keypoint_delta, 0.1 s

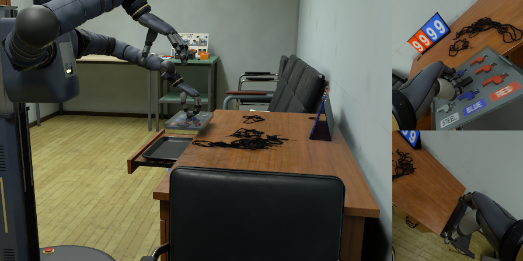R -92 118 1286, 0 100 0, 100 0 -5, 96, tips 15 -12 123, 21 106 124, 4 106 125, -13 107 122, -28 104 102. L -21 404 1935, 4 100 -6, -97 5 24, 10, tips 16 -36 124, 23 -61 126, 4 -61 125, -12 -61 122, -27 -57 109. Base. Camera 1234, 0 24 97, 100 -1 0

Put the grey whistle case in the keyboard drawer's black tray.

R499500499t500500500 L485501497511500497492501502t502467484i497520492m500509496r500504498l500500500 B500500500
